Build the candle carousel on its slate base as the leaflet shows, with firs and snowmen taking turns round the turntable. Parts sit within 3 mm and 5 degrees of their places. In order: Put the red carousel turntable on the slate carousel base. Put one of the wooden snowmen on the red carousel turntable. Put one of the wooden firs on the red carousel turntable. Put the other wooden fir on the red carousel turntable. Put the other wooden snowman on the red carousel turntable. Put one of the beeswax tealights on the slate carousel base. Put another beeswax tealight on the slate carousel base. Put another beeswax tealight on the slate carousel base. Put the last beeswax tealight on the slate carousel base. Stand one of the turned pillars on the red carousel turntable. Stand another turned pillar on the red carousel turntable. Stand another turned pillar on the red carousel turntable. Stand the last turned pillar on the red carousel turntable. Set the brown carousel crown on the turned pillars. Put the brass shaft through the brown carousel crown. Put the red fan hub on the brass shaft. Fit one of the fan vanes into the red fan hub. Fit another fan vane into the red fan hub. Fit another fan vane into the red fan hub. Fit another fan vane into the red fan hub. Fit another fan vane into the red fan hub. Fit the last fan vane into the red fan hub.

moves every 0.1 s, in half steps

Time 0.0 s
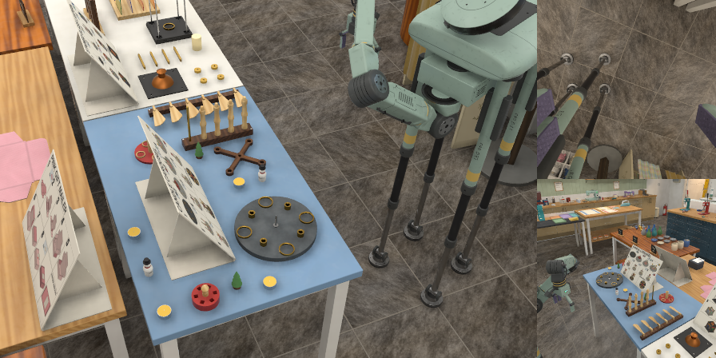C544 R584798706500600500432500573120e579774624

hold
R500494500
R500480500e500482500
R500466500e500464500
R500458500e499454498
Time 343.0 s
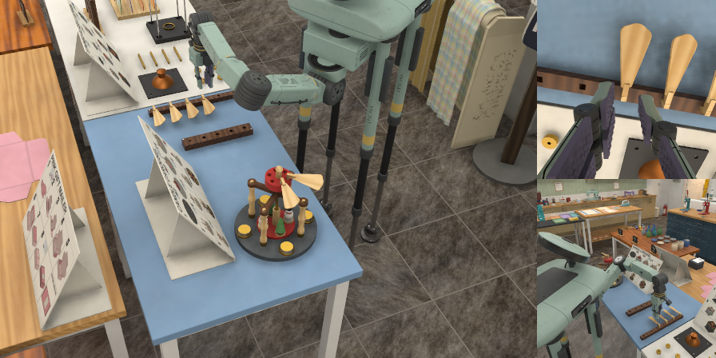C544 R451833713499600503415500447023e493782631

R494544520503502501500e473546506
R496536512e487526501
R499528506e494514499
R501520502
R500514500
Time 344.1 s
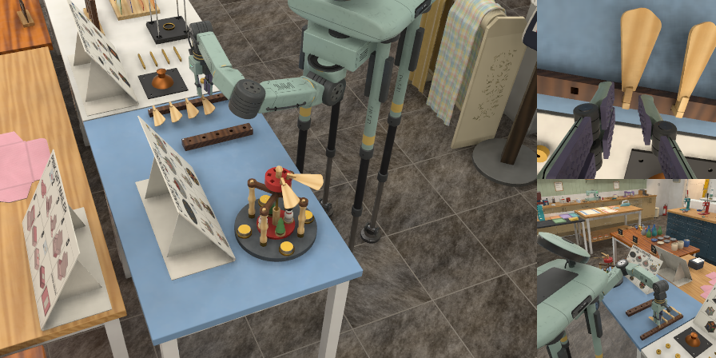C544 R450842715498600504415501448023e489790631

R499516498
R499518498
R500516500
R500514500
R500510500
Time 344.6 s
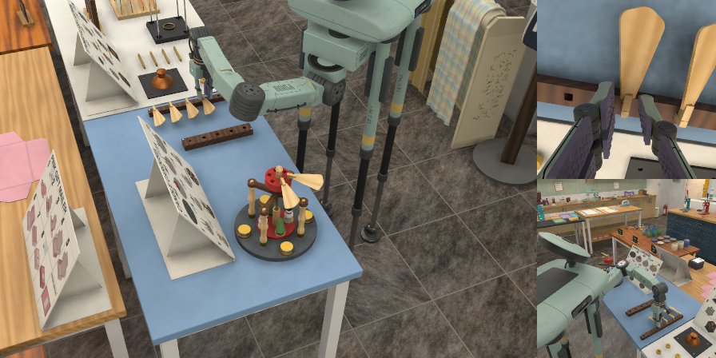C544 R450847715498600504415500447023e489792630

R500508500
R500506500
hold
hold
hold
R500500500500500500486
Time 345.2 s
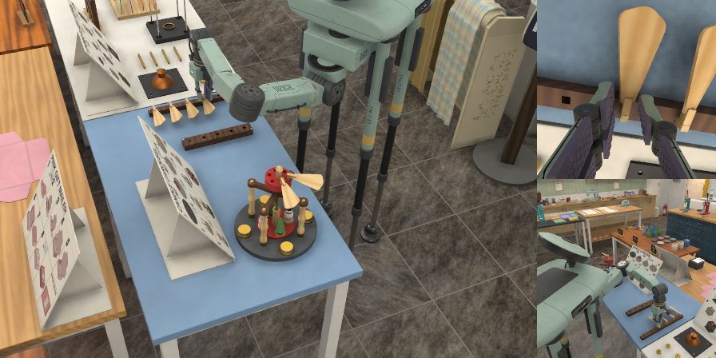C544 R450848715498600504415500447023e489792630

hold
hold
hold
hold
hold
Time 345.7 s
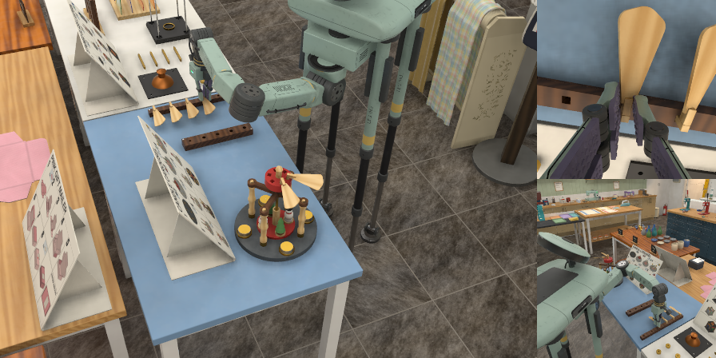C544 R450848715498600504415500447012e489792630

R500500500498500501496
hold
R500500500500500500500
hold
hold
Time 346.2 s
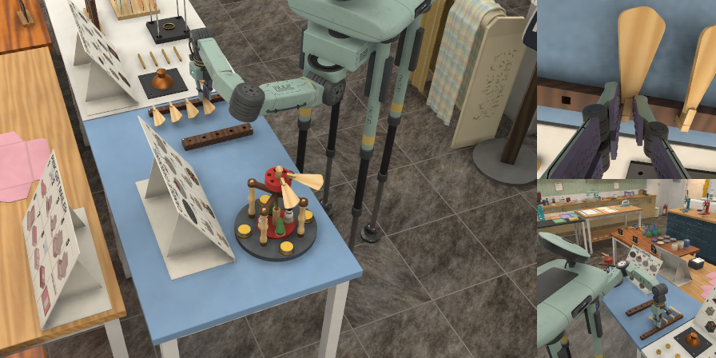C544 R450848715497600504415500447012e489792630

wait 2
R500494500
R500490500
R500484500
R501480497
R501474497
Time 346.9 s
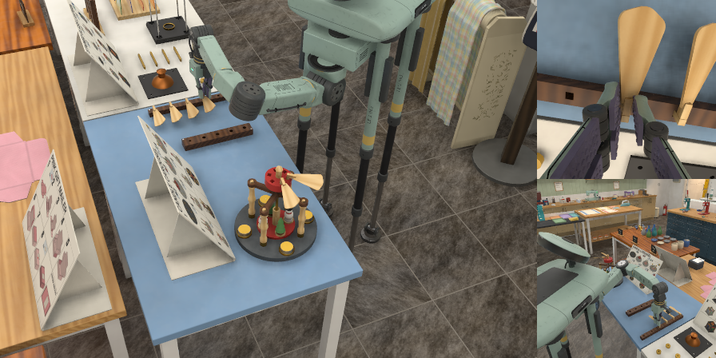C544 R450845714497600504415500447012e490791630

R501470494500496500500
R505458492500492500500
R507446486500486500500
R510432482500482500500
R510424479499478498500
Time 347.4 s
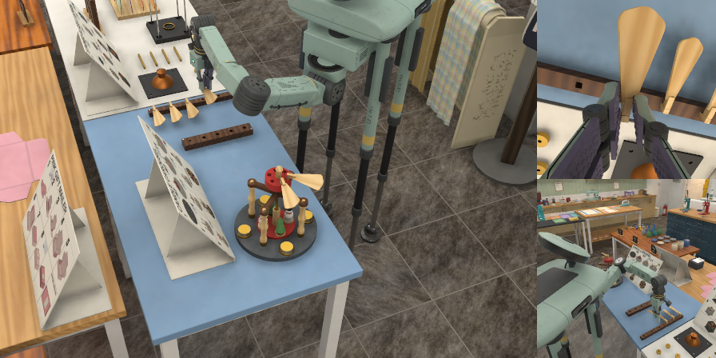C544 R451833712497600504420500439012e494785629

R513422475499476498500
R517428470499476498500
R522436460499472498500
R527442449499468498500
R530450443499464498500e551478472
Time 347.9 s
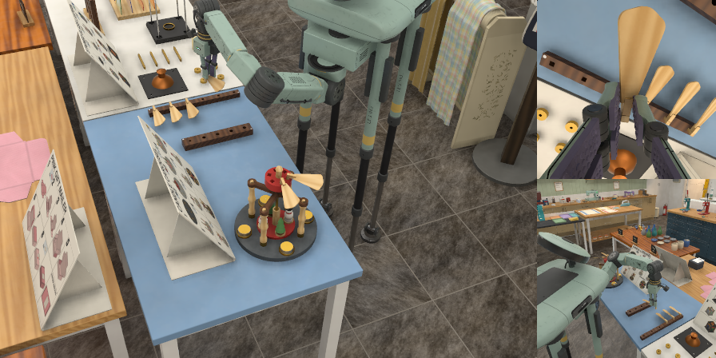C544 R456815702496600503437500422012e504775626

R531452437498462497500
R530452436498462497500
R530450436498464497500
R531448434498462497500
R533450436498462497500
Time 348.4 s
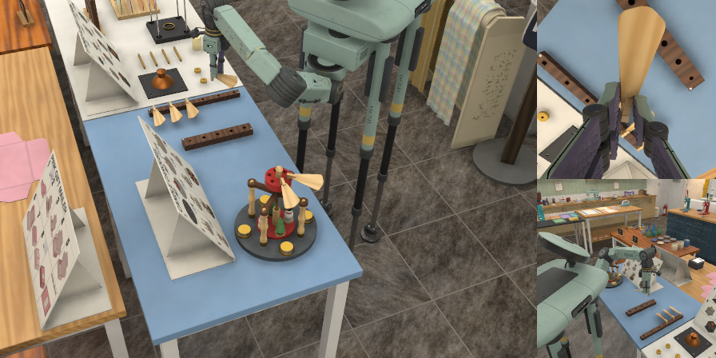C544 R464801686498600501467500406012e519769619

R533454436498462497500
R532458432500462496500
R533470426500464496500
R536480420499462498500
R542488413499462498500
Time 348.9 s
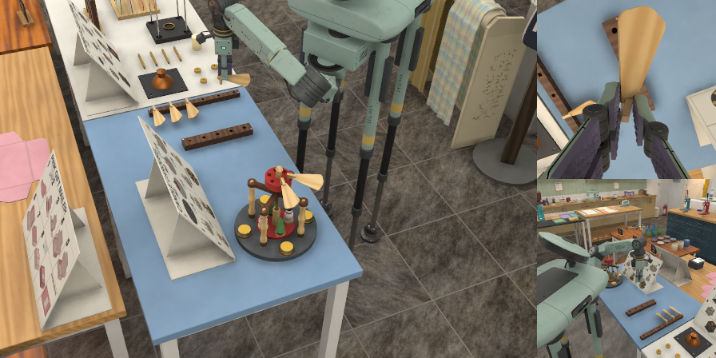C544 R472792667500600500501500400012e537766614

R543492412499464498500
R545494411499462498500
R546496413500462500500e573518484
R547494410500462500500
R542496411499464498500
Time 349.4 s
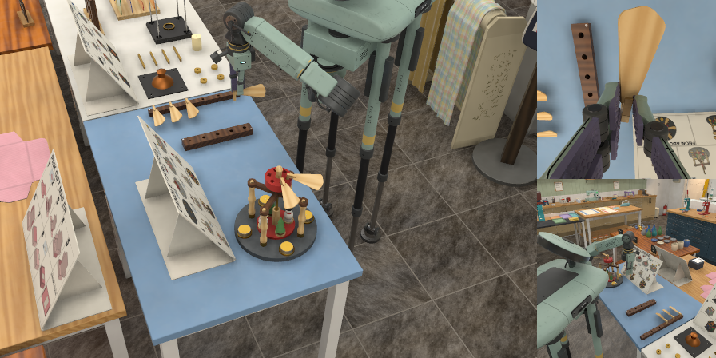C544 R484790644499600501534501406012e557770609

R541496412499462498500
R542496413497462499500
R543496415497462499500e563498512
R543494412499462498500e562490519
R543494415500466500500e556490521
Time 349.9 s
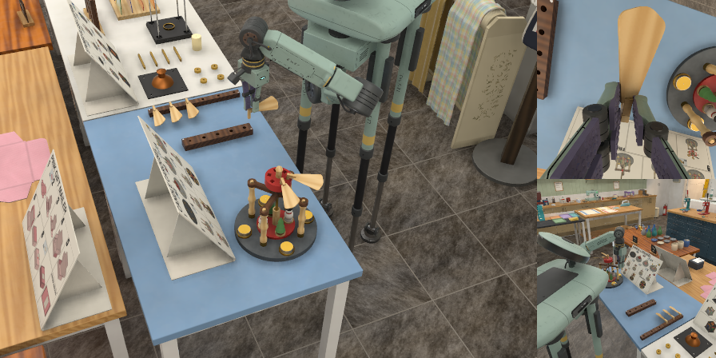C544 R495789621500600500564500423012e574771611

R543496415498468501500e550492518
R541498416497474499500e541494516
R541498416499480498500e531494515
R539498420499486498500e526494514
R537498424498490501500e520496513
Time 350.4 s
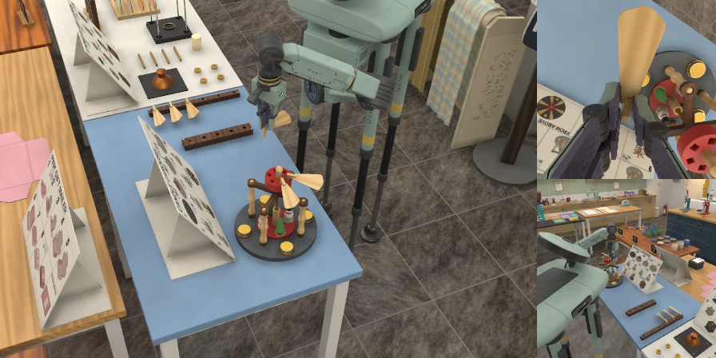C544 R505788602500600501578500438012e584770615

R535498429498494501500e516496511
R535500429497494499500e512496507
R531498437499494498500e507494503
R525498446497494499500e501498502
R517502456
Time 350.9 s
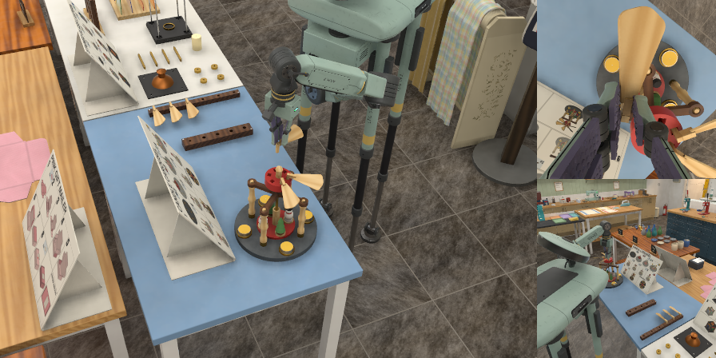C544 R514788582500600500582500443012e586769616

R512504464
R509504470497500499500
R509502473
R507502474
R507502474498500501500
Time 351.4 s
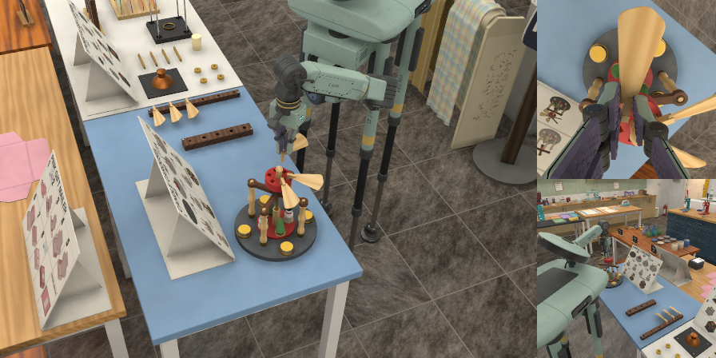C544 R517788575500600499583499444012e585770615

R508504476496500500500
R509504480
R506506484
R502508489
R500508496
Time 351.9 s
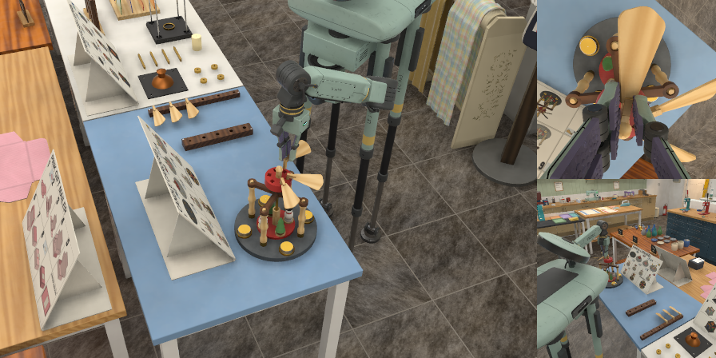C544 R518790569500600497583498444012e586771614

R500506500
hold
hold
R500500500
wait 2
R500502500
R500506500
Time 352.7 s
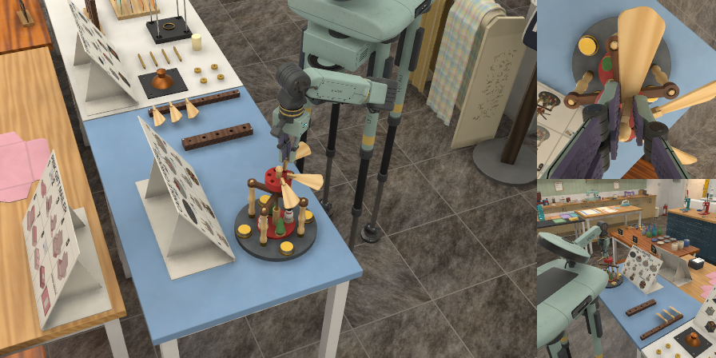C544 R518791569500600497583498444012e586772614

R500508500
R500506500
R500506500
R500508500498498501500
R500508500
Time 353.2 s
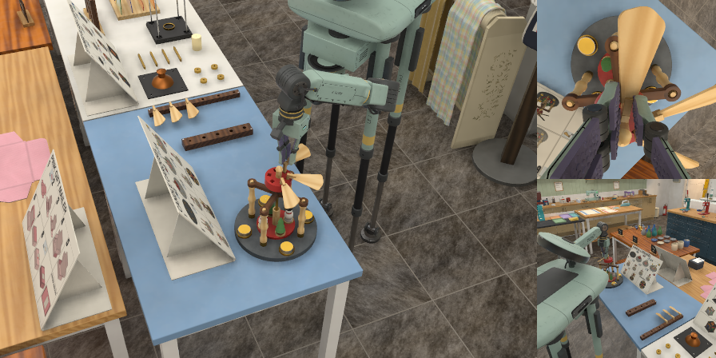C544 R518793569500600496583498445012e587773614

R500506500500500500500
R502506499
R500508500
R500508500
R500506500
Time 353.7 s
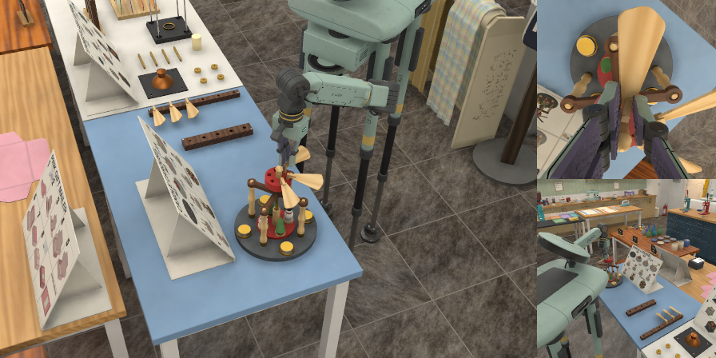C544 R518795569500600496583498444012e588773614

R500506500
R500506500
R500506500
R500504500
R500504500
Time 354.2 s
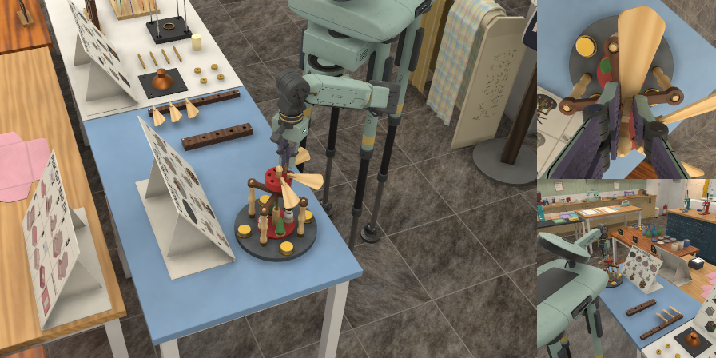C544 R518796569500600496583498444012e588774614

hold
R500504500
R500504500
R500504500
hold
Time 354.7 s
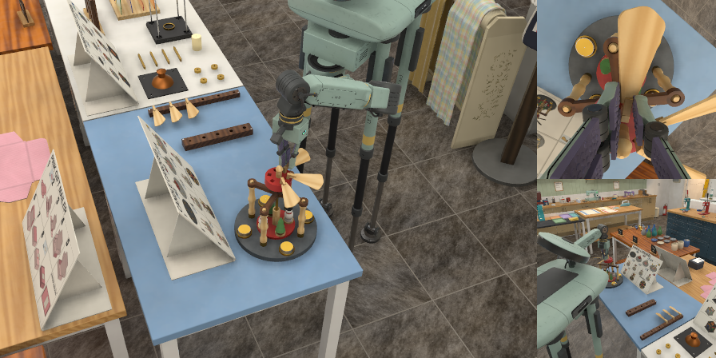C544 R518797569500600496583498444012e589775614

R500504500
hold
R500500500
hold
hold
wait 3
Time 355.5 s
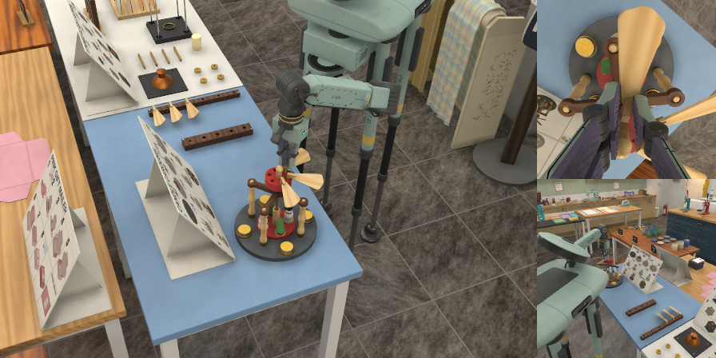C544 R519797569500600496583498444012e589775614

R500500500500500500514
R500500500500500500509
hold
hold
hold
R500496500
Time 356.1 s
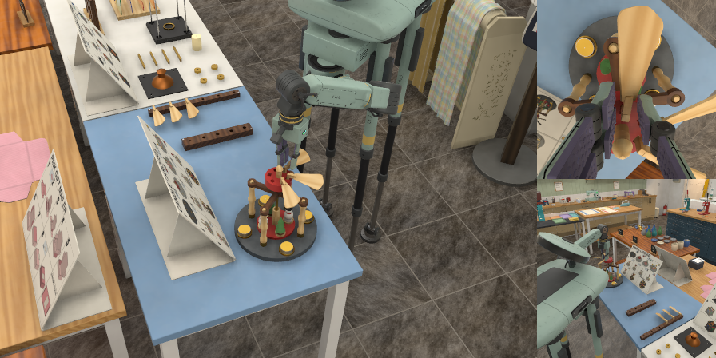C544 R519797569500600496583498444021e589775614

R500490500
R499484498
R499480498
R500476500
R501474502
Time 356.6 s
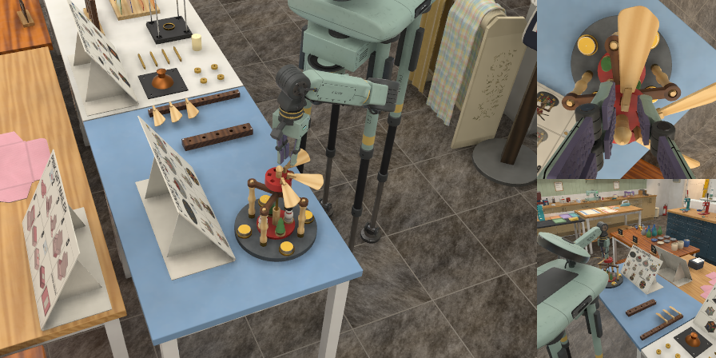C544 R519792569500600496583498444021e587772614

R500478500
R498482501
R498484501
R498486501
R499492498
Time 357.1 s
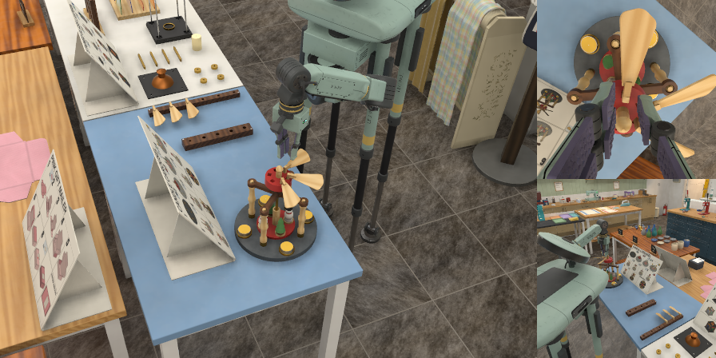C544 R518788569500600496583498444021e585770615

hold
hold
hold
R495500515500504500500
R489500531500510500500
R482498545500514500500
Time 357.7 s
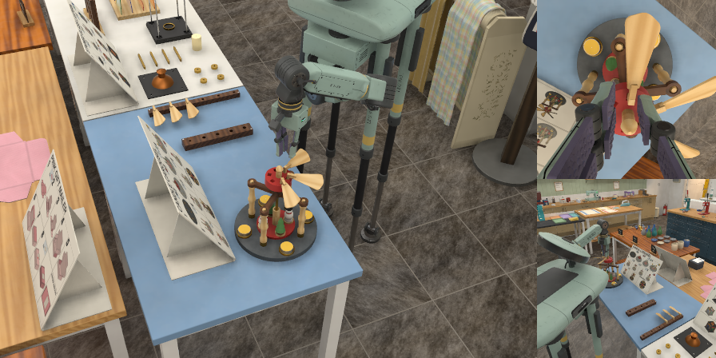C544 R517787572500600496581498442021e585770615

R475500554500516500500
R471500562500520500500
R466502565502524499505
R462502567503528501500
R459504569503532501500
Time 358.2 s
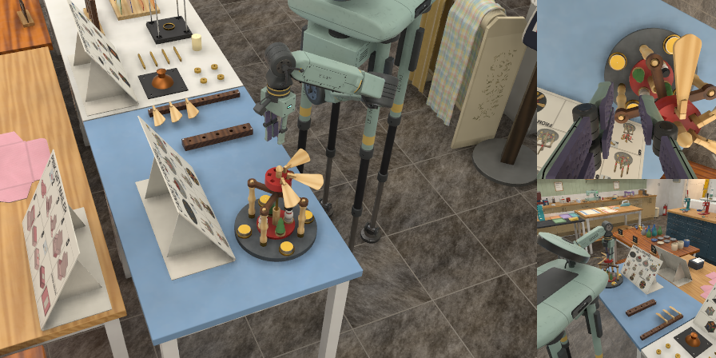C544 R509788588499600496569498427026e585769616

R458506572503536501497
R455506574502536499500
R454506573502536499500
R451506572503538501500
R451506572503538501500
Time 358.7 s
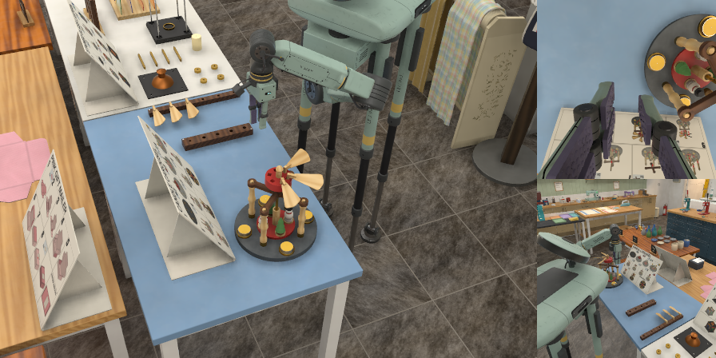C544 R499789605499600497544498410023e579769613

R455506570502538499500
R455506574500538500500
R452504576501538502500
R452506576503538501500
R451508575502538499500
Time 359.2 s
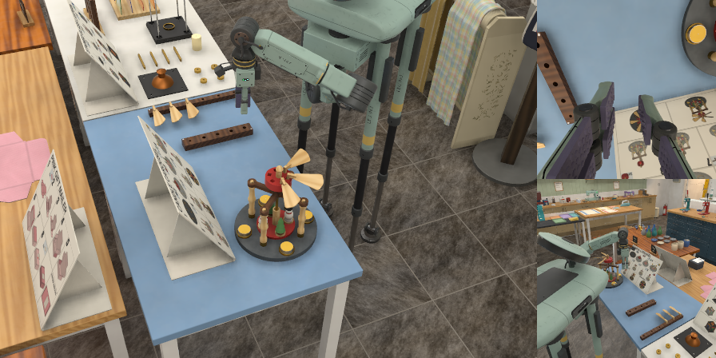C544 R486791626498600499508499400023e567769611

R451508575502538499500
R452504576502538499500
R452504576502538499500
R451504575500538500500
R450504573500538500500
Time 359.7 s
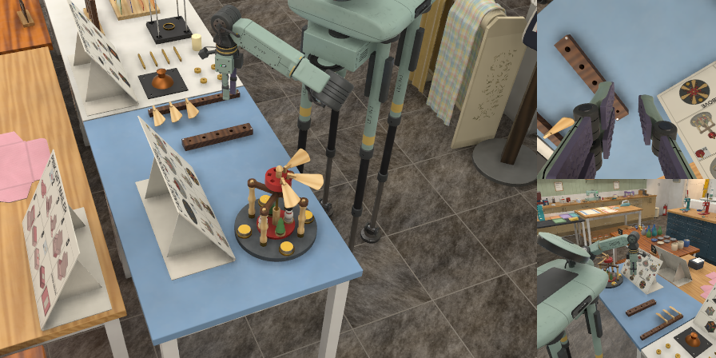C544 R474792644500600499477499403023e549767612

R453504571501538502500
R453508575503538501500
R455510577502538499500
R455512574500536500500
R455518574500534500500
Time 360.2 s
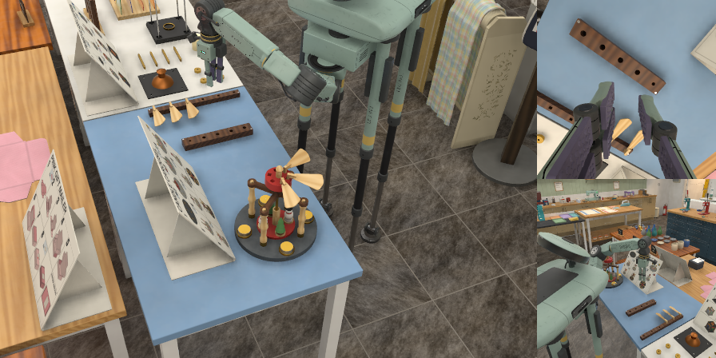C544 R461794665500600500443500418023e529766617

R457530570501528502500e423526517
R458540568501524502500e418544510
R459552565504520502500e428542513
R460558564504518502500e440530517
R463562560502516503500
